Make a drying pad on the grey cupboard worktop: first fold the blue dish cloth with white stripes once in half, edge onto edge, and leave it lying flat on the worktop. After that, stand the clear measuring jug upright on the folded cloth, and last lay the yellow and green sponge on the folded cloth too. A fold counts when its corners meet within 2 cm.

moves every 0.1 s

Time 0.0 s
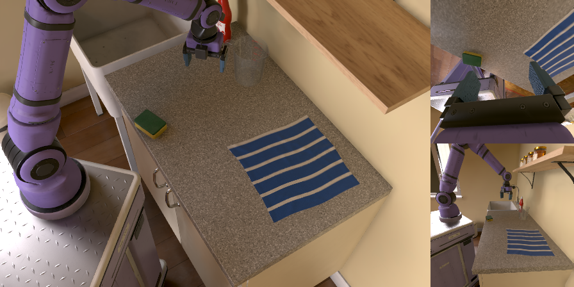C555 R490738496500600500597500475094e422627445

R499499499500500500460
R501504496500500500460
R504511492500501500460
R507519487500501500461
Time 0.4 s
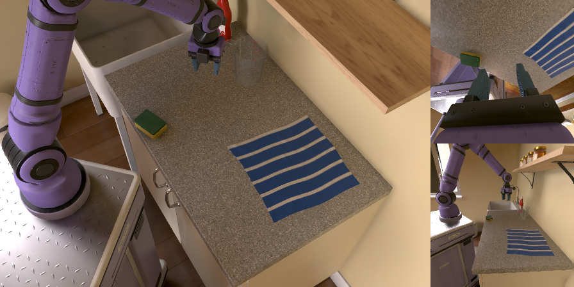C555 R491742493500600500597500475039e423628446

R510525484500501499500
R513530481500502499500
R515535477
R516539475500502499500
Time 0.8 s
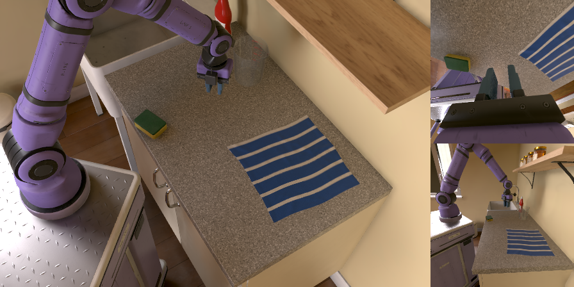C555 R498756485501600499596499473023e432632448

R516539475
R517541475500502499500
R517542475500502499500
R514541478500502499500
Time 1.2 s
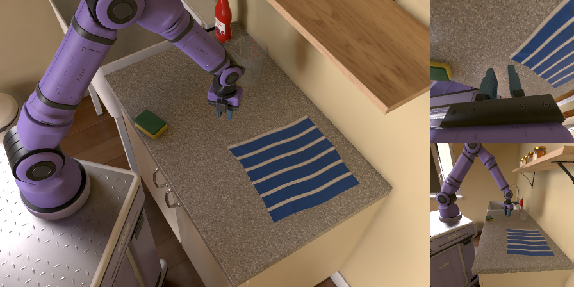C555 R505775475502600499595498470023e446640449

R512541480500502499500
R509538485500502499500
R506533490
R502527495500501499500
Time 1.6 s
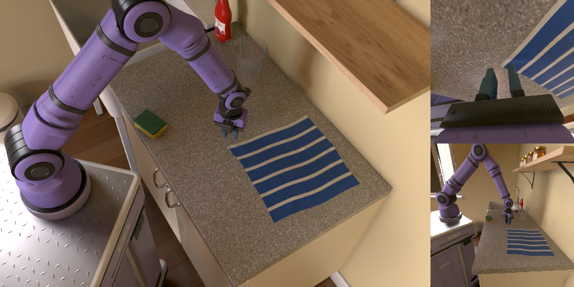C555 R509791469502600499595498468023e458650450

R500521497
R499514498
hold
hold
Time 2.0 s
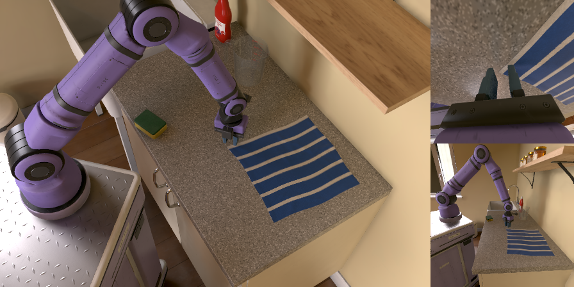C555 R509796469503600499594497467023e462655452

R499498500
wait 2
R498498499
R498497499
hold
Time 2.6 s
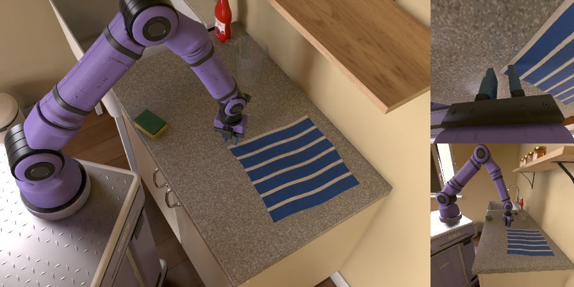C555 R509796469503600499594497467023e461654452

hold
R499500499
R498504497
R497509494
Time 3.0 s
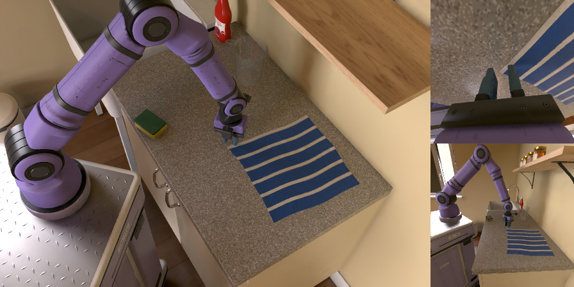C555 R509797469503600499594497467023e462655452

R497512494
R497512496
R498510498
R499508499
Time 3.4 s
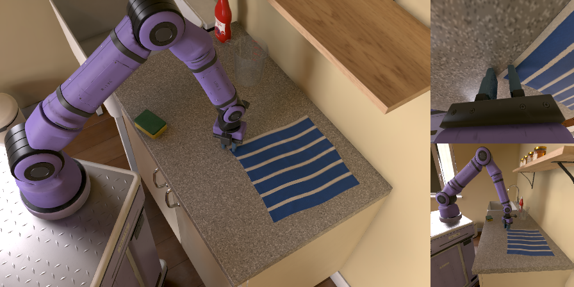C555 R508802467503600499594497467023e465658452

R499504500
hold
hold
R498502500501500501493
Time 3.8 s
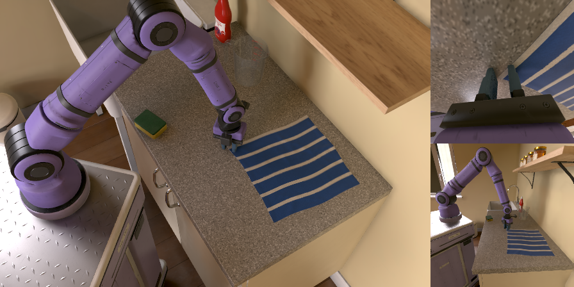C555 R508803467503600499594497467023e465659452

R498501500
hold
R498501499500500500493
hold
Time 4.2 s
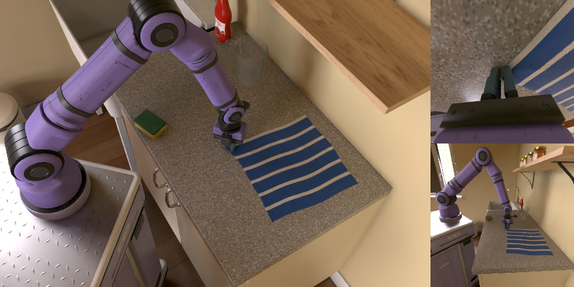C555 R509803467503600499594497467010e465659452

R498501500500500500496
hold
R498501500500500500497
hold
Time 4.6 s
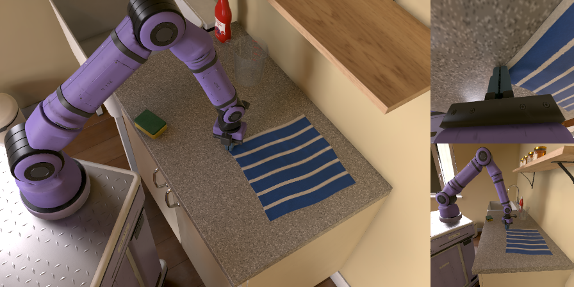C555 R508802467503600499594497467001e465659452

hold
R500494499501501502500
R502487498501503503500
R510481494501506502500
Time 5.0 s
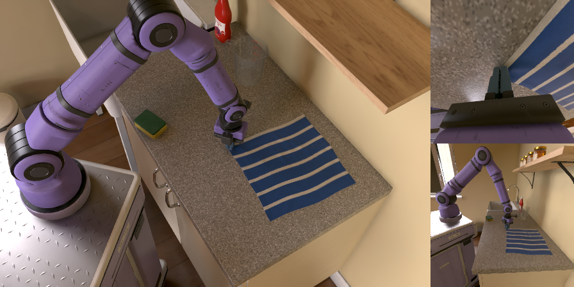C555 R509800467501600499594499465001e464657450

R519479490501507501500
R529481483501508500500
R536485479500509500500
R538490476500510500500
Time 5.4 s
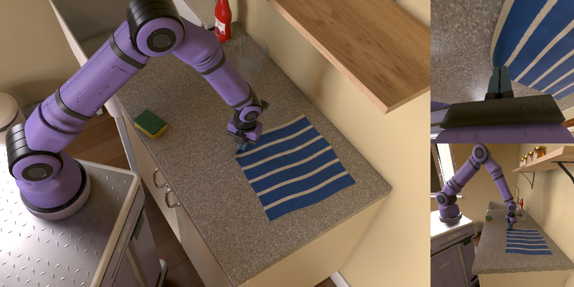C555 R521793460500600500589500454001e466656444

R539493475500510500500
R539496473500510499500
R539498472500510499500
R538501471500510500500
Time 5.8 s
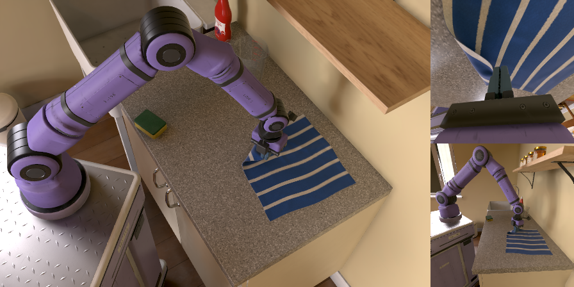C555 R539791449500600500581500441001e472662439

R536502470500510500500
R535504468500511499500
R534505467500511499500
R532505467500511500500
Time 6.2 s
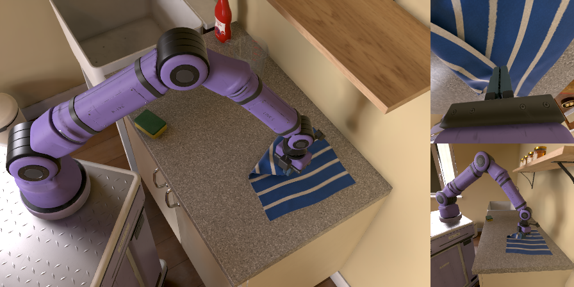C555 R555794436500600500570500429001e480671432

R531504466500512500500
R530502463500513499500
R528500461500513499500
R525499460500512499500
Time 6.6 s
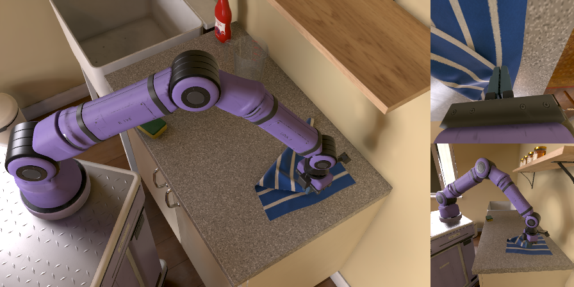C555 R568795420500600500556500417001e486680425

R520499458500513500500
R508498461500516500500
R495497467500518499500
R478496478500518499500
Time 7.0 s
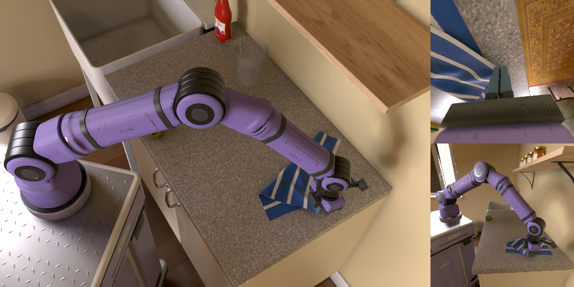C555 R572795404500600500535500406001e488684418

R464497489500519500500
R462496496500519500500
R465496497500520500500
R468495499500519500500
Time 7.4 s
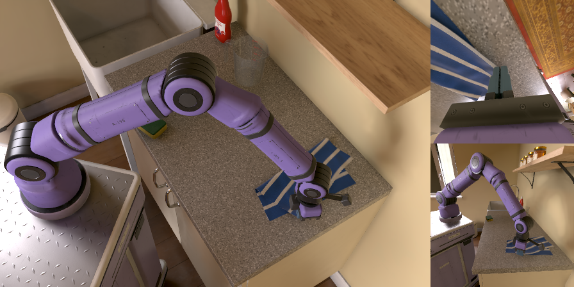C555 R557794401500600500506500400001e483674420

R468494502500519500500
R468493504500519500500
R469493505500518501500
R474494506500516501500
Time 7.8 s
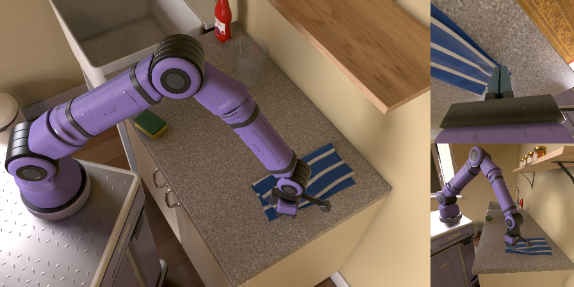C555 R544792403500600500479500402001e477665425

R480496505500513500500
R488498503500507500500
hold
hold
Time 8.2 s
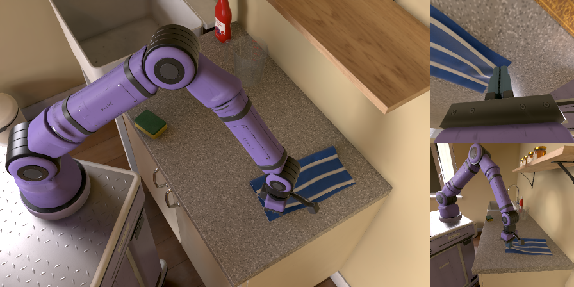C555 R539791404500600500467500406001e475662427

hold
R499498500
hold
R499501499
R498508497
R497514495
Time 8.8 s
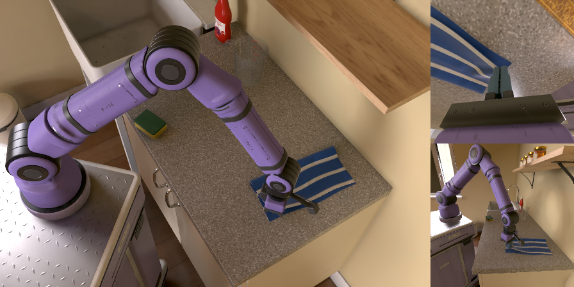C555 R539792404500600500467500406001e475663427

R497516493500501500500
R497515493
R497512495
R498508497
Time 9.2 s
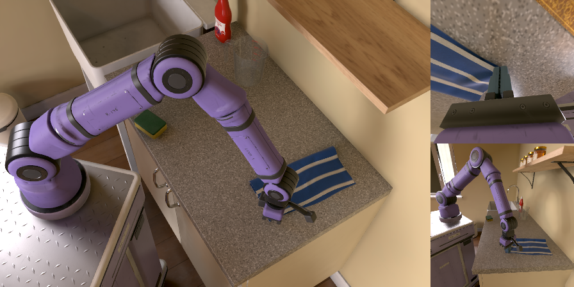C555 R538799402500600500466500406001e478667425

hold
R499500499
hold
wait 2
R499499499500500500540
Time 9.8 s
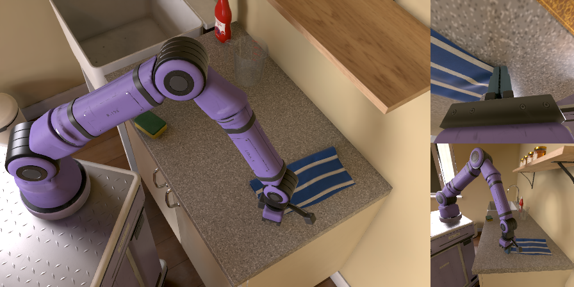C555 R538801401500600500466500406001e479668425

R499499499500500500540
R499499499500500500540
R499498500500500500524
hold
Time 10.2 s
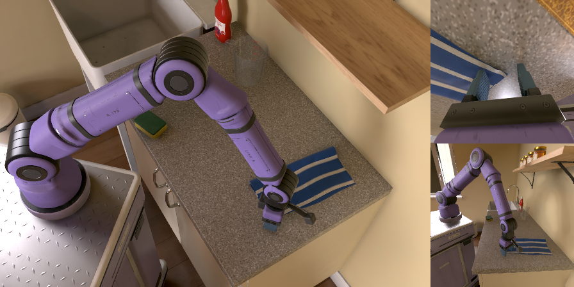C555 R538801401500600500466499406054e479668425

hold
R499495500
R498485503
R498477510500499499500
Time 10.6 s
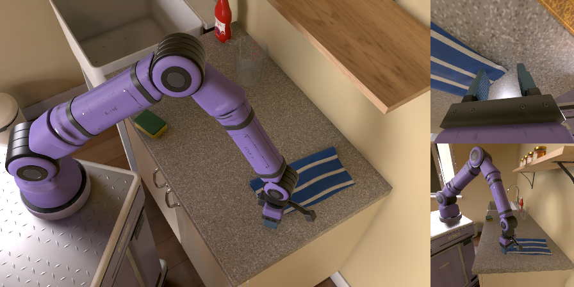C555 R538797402500600500466500406054e478666426

R498473520501497499500
R497473530501495500500
R497473540501494500500
R497475546500493500500
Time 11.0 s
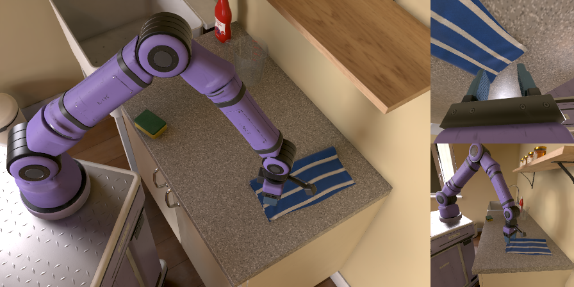C555 R537785417501600501474501404054e471659432

R497476549500493500500
R496478549501493500500
R496478551501493500500
R496477551501493500500
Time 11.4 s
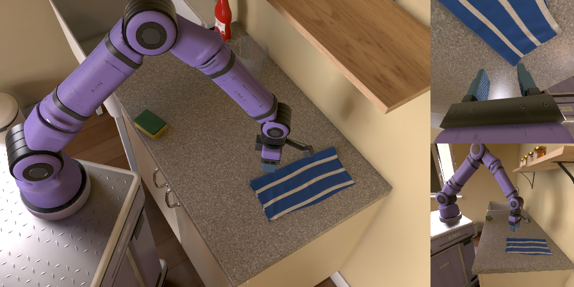C555 R536776439500600501484501401054e463653443

R497478551501493500500
R497478550501493500500
R496478550501493500500
R496478551501493500500
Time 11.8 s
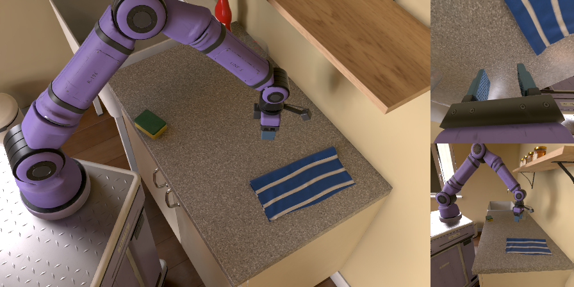C555 R535768458500600502493502400054e457650452

R495479552501493500500
R496481551501493500500
R496484551501493500500
R496488553501493500500
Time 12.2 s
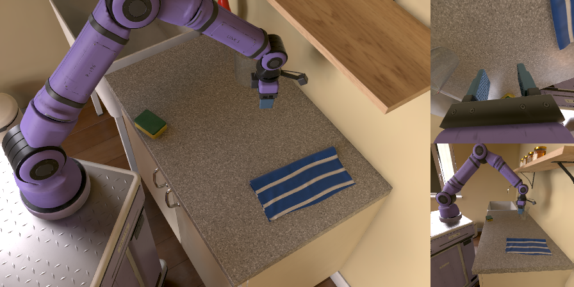C555 R534760484500600503505503400054e452650460

R496492553501493500500
R496495554501493500500
R495499554501493500500
R495501553501493500500
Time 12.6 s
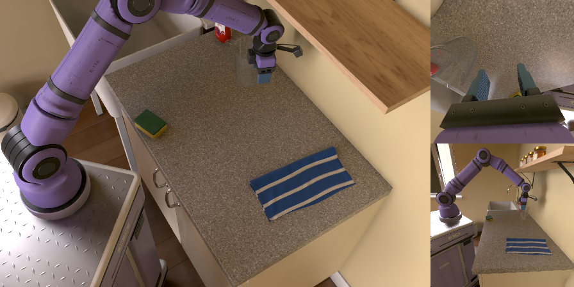C555 R533759508499600504516504401054e451655469

R496502552501494500500
R496501549501494500500
R496501541501495499500
R497501533501496499500
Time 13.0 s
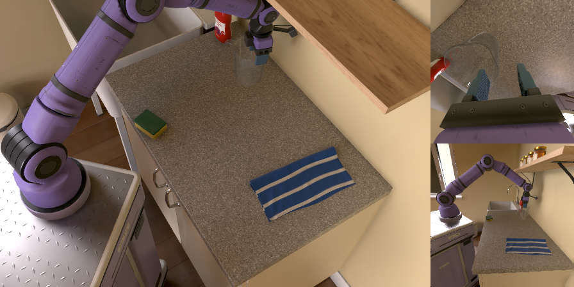C555 R531760528499600505524505403054e451662478

R498500526501496500500
R498500518
R498499508
hold
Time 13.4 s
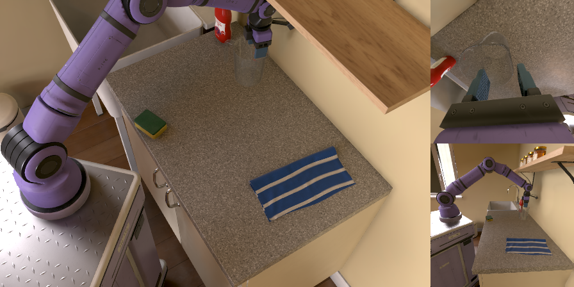C555 R531761535498600505527506404054e452666482

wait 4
R499498498
hold
hold
hold
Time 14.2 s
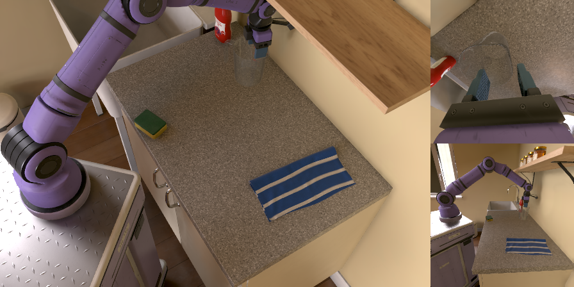C555 R531760535498600506527506404054e452666482

R499506492
R499514485
R499522487
R499526493
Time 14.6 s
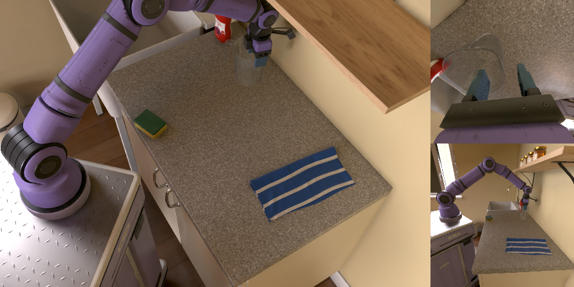C555 R531768530498600506527506404054e453666481

R499524497
R499517498
R498509499
hold
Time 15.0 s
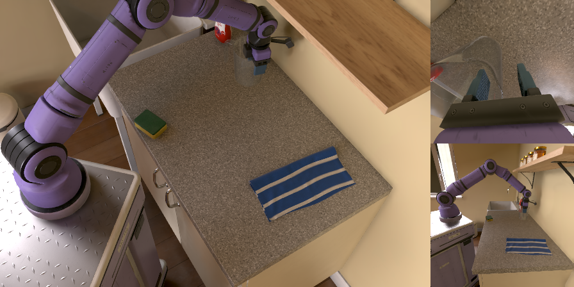C555 R531775530498600506527506404054e456670482

hold
R499498499
R499499499500499500460
R499499499500499500460
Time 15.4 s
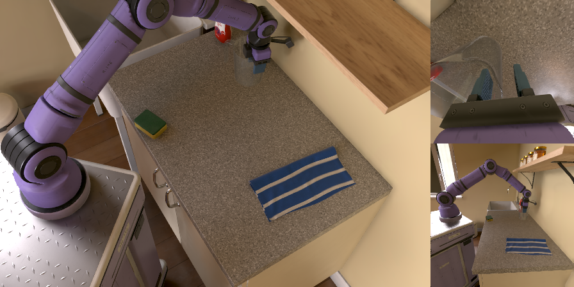C555 R531775530498600506527506404031e456670482

R499498499500500500460
R499498499500501500479
hold
hold
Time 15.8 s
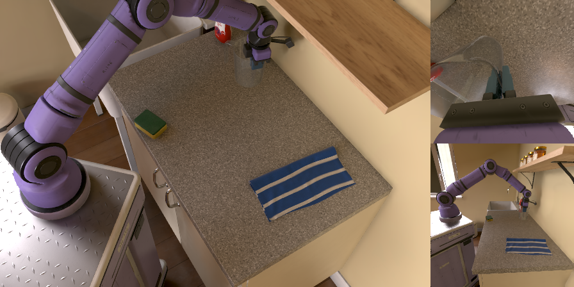C555 R531775530498600506527506404006e456670482

hold
hold
R499497499
R499492499
R499485499
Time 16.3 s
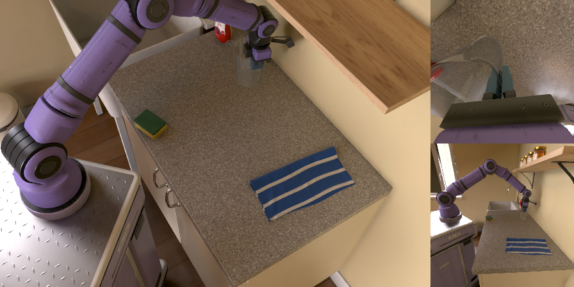C555 R531774530498600505527506404006e455670482

R500478497
R502475493
R506476485
R510481478
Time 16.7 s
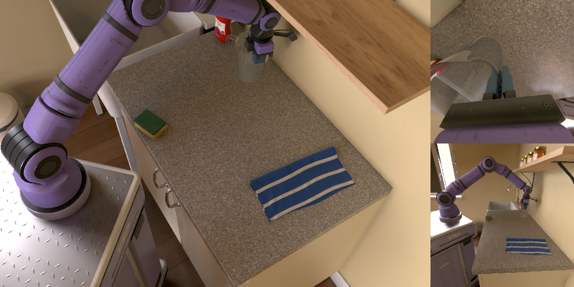C555 R533765527498600505527505404006e454665479

R512488472
R512495471
R512497474
R510498479
